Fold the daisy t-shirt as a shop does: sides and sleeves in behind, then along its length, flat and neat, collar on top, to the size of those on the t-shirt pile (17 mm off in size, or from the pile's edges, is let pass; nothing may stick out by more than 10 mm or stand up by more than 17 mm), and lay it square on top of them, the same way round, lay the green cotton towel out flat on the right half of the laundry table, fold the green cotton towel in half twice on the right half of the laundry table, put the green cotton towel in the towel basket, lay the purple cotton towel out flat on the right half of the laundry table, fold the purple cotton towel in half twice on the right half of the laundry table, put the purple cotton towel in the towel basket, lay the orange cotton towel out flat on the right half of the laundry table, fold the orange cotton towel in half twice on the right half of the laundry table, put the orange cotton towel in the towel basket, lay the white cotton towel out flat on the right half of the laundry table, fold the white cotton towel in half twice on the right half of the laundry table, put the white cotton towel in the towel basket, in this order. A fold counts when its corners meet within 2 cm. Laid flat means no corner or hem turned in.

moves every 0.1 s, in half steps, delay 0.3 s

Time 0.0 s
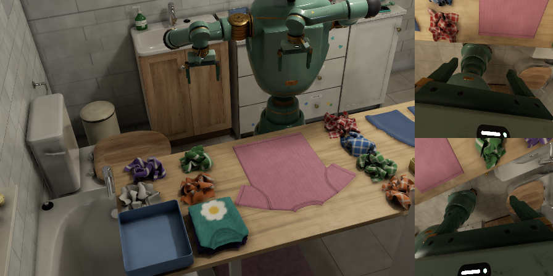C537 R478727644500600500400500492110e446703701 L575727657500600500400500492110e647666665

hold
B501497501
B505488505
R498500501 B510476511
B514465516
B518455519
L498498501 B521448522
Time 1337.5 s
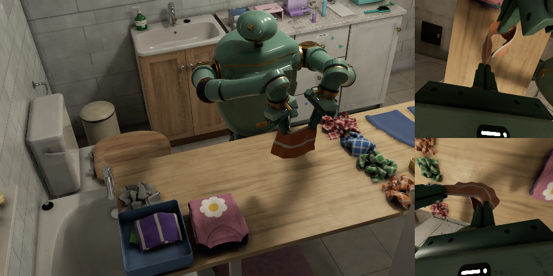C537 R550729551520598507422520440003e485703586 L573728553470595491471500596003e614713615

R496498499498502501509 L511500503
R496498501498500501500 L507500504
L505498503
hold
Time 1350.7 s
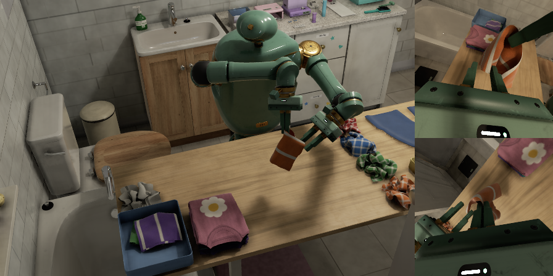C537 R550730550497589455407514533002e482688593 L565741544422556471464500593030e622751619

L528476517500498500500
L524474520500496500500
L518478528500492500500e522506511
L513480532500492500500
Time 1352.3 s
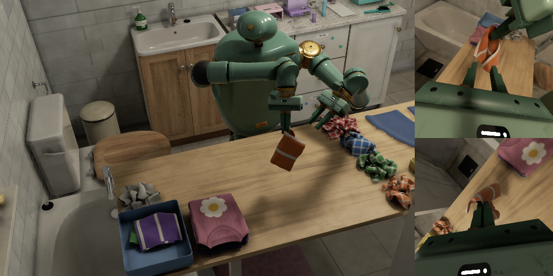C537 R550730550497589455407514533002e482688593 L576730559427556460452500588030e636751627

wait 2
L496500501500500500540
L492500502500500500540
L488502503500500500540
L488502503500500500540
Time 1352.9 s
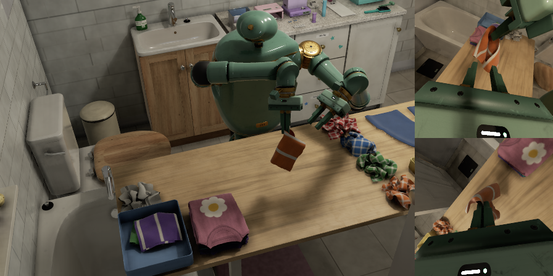C537 R550730550497589455407514533002e482688593 L576730559427556460452500588030e636751627

L488504501500500500534
L488504501
L488504501
L487506499
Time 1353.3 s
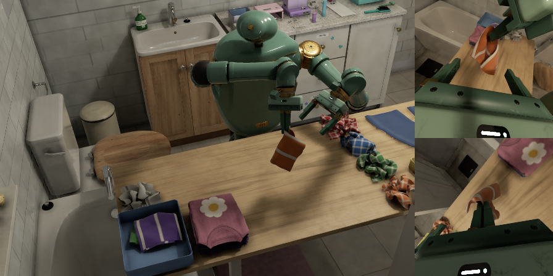C537 R550730550497589455407514533002e482688593 L574730559427556460452500588105e636752626

L484508496
L481512493
L478516489
L476518488
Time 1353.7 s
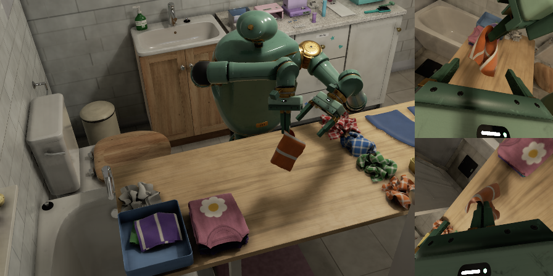C537 R550730550497589455407514533002e482688593 L571732559427556460452500588105e634753626

L475518486
L477516486
L478516488
L479516491e478512494
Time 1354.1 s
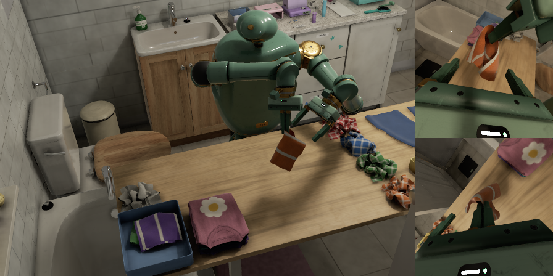C537 R550730550497589455407514533002e482688593 L566736556427556460452499588105e631755625

L482512495
L486508496500500500500
L493504498
hold
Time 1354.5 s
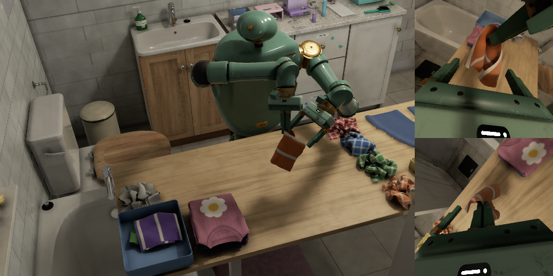C537 R550730550497589455407514533002e482688593 L561739554427556461452499588105e627757623

hold
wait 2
R501498502502498499500 L496500501500500500496
R501498502502494499500 L492500500500502500500
R499498502504492499500 L489498499501504498496
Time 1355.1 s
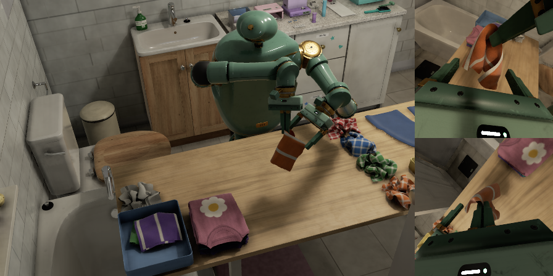C537 R550730550497589455407514533002e482688593 L560740553427556461452499588105e625758623

R499498502506490498500 L489494499
R498496501506486498500 L487494499499502498496
R498496501506484498500 L488496501499504498500
R498500501508484498500 L492496500499504498496
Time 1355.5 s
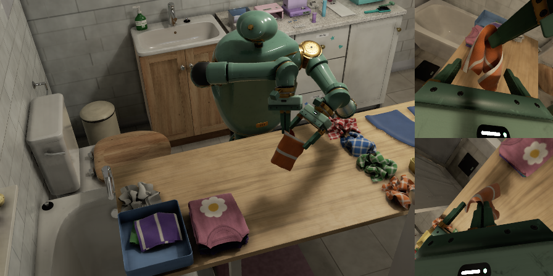C537 R550730551499590456406514530002e481689592 L559740553427557462453499588097e624757622

R500500500508484498500 L496498501
R500500500508484498500 L499498502502502499496
R501500502507484496500 L499498502
R501500502507484496500 L499496502500502500496
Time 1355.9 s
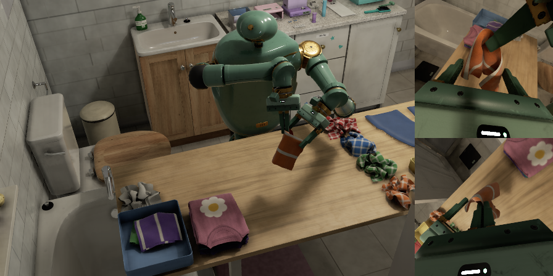C537 R550730550505592461403514520002e479691591 L557739553427558464455500589089e623755621

R501500502508482498500 L497498503
R499498502508482498500 L499498502500500500496
R498498501508484498500
R498498501508484498500 L499498502499502498496
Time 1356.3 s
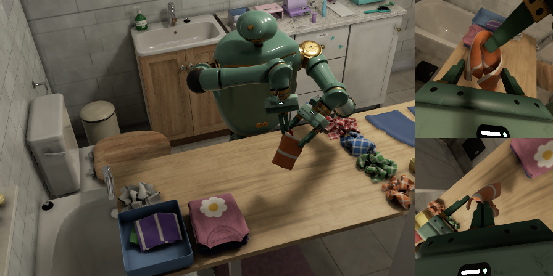C537 R550730550511594467402515509002e477694590 L556739553427558465457499590081e622755621

R501500502508484498500 L499498502
R501498502508484498500 L499498502500502500496
R499498502506484498500
R499498502506486498500 L499498502502502499496
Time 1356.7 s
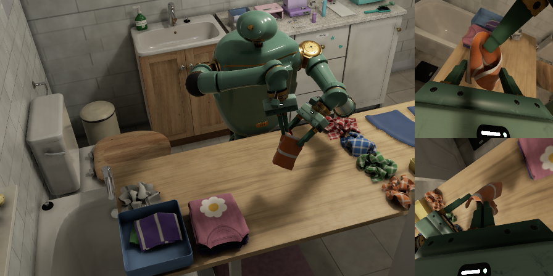C537 R550730550517595474401516497002e476697588 L556739553427558465457500590073e622754621

R501498502504490499500
R501498502 L499498502500500500496
hold
L501498502500500500496
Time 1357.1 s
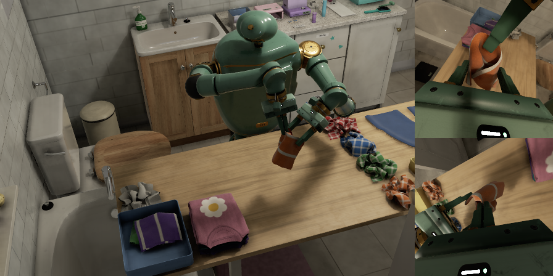C537 R550730550521596481403518487002e475699588 L556739553426559467458499591065e622754620

hold
L500498500500500500496
hold
L499498502500500500497
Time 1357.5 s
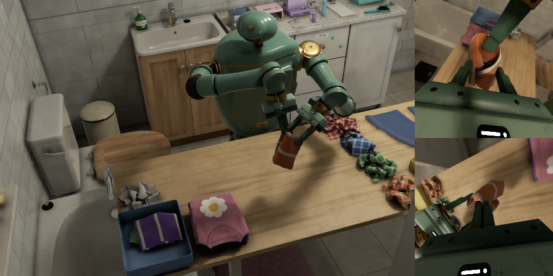C537 R550730550521596482403518485002e475699587 L556739553426559467458499591057e622754620

hold
hold
hold
hold
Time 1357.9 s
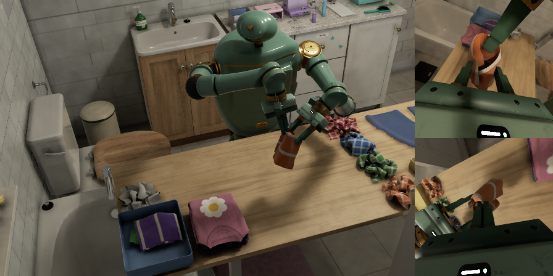C537 R550730550521596482403518485002e475699587 L556739553426559467458499591050e622753620

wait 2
R501498502499502502500 L501500502498500501540
R500498500496502507500 L502502501497500503540
R500498500495504512500 L503504503496502507540
R500498500494506514500 L502506501496502509515
R501498502492506515500 L502506501496502509500
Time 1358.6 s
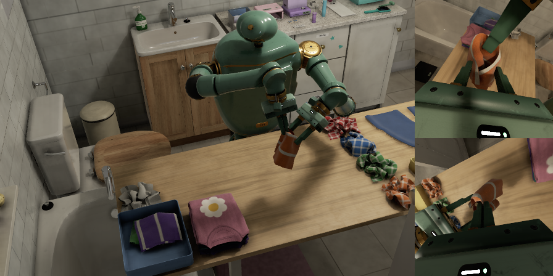C537 R550730550520596482403518486002e476699588 L556739553426559467458499591064e622754620

R501498502492506515500 L502504501496502507500
R499498502492506515500 L505506503496502507500
R501498502492506515500 L505506503496502509500
R501498502492506515500 L502506501496502509500
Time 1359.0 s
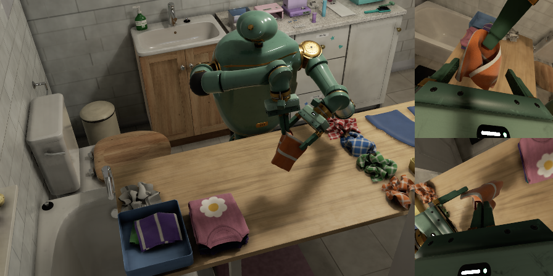C537 R550730550510597477401508489002e480696589 L556740553422553466460499591105e622758622

R501500502492506515500 L502504501496502509500
R498500501490506515500 L503506503496502509500
R500498500492506515500 L503504503496502509500
R501498502492506515500 L503506503496502507500
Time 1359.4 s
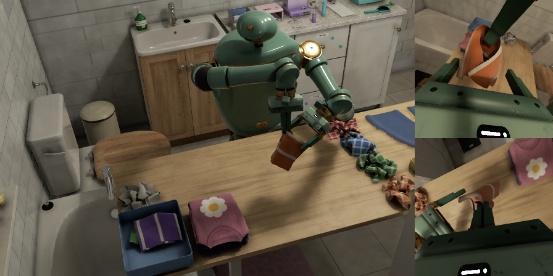C537 R550730550499596471400496493002e485692591 L557742554419547466461499592105e622762624

R501500502492506515500 L501506502496502507500
R499500502492506515500 L501506502496500509500
R499498502492506515500 L502504501496500509500
R499498502492506515500 L502506501496502507500
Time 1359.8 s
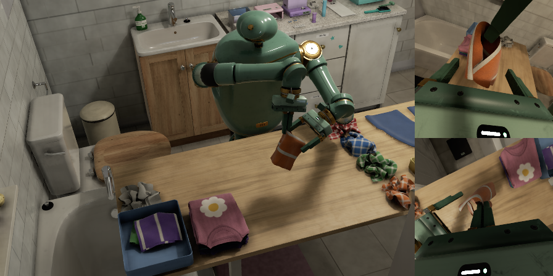C537 R550730550487593466401485498002e490690593 L558743554415541466462499593105e622766626

R501498502492506515500 L502506501496502507500
R498500501492506515500 L502508501496502509500
R498500501492506515500 L501506504496502509500e488518508
R500498500493504512500 L501504504498502507500
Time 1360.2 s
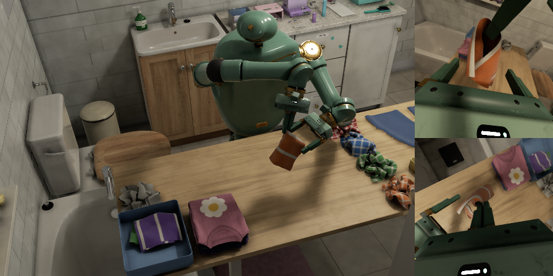C537 R550730550475589461403474504002e496688595 L559745554413535466463500593105e621770628

R501498502496504507500 L501502502
L502500501499500502500
hold
L500500500500500500500
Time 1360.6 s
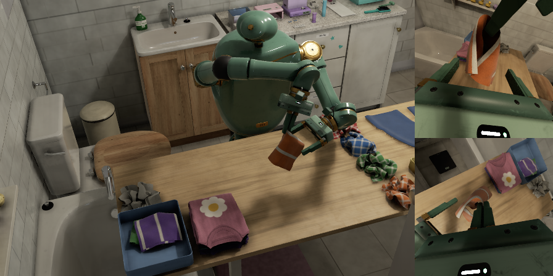C537 R550730550464583458407465509002e502687597 L559746554410529466465499594105e619773630

L498498501
hold
hold
hold
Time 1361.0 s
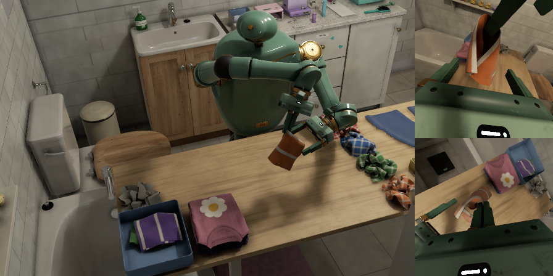C537 R550730550463583458407464510002e503687598 L560746554410528466465499594105e619774630

hold
hold
hold
hold
hold
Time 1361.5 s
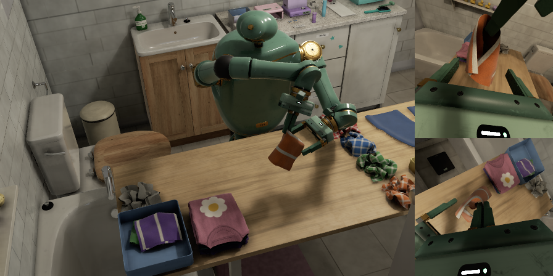C537 R550730550463583458407464510002e503687598 L559746554410528466465499594105e619774630

R500498500496500499500
R500498500491500498500
R500498500486500496500e486502494
R501498502483498492500
R499498502481498493500
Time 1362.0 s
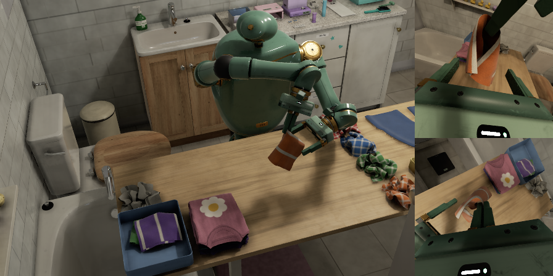C537 R550730550463582457407464511002e502687598 L559746554410528466465499594105e619774630

R499496502481500493500
R501498502481500493500
R501500502482500495500
R498500501484500494500
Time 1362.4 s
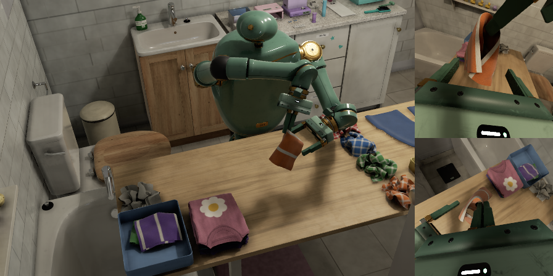C537 R550730550467578447406469514002e498686597 L559746554410528466465499594105e619774630

R499498502483498492500
R499498502486498494500
R499498502491500496500
hold
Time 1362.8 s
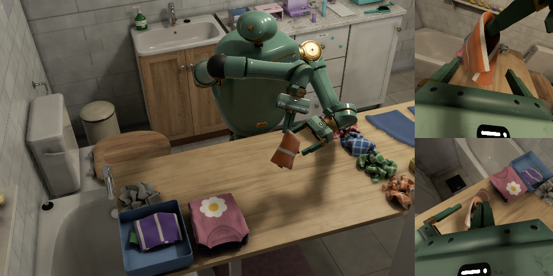C537 R550730550470572437405476518002e496685597 L559746554410528466465499594105e619774630

R501500502498500501500
hold
hold
hold
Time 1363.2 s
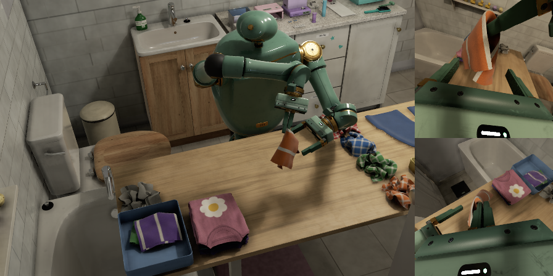C537 R550730550473568432404480519002e494684597 L559746554410528466465499594105e619774630

hold
hold
hold
hold
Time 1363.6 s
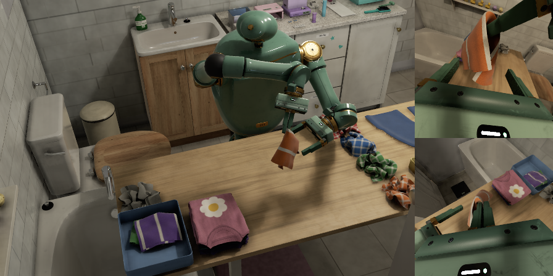C537 R550730550473567431404480519002e494684597 L559746554410528466465499594105e619774630

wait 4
R500498500501498496500
R500498500502494491500 L500498500501500498500
R498498501503490489500 L498496501503500495500
R498498501503488487500 L498494501502500493500
R498498501504488484500 L498494501502500493500
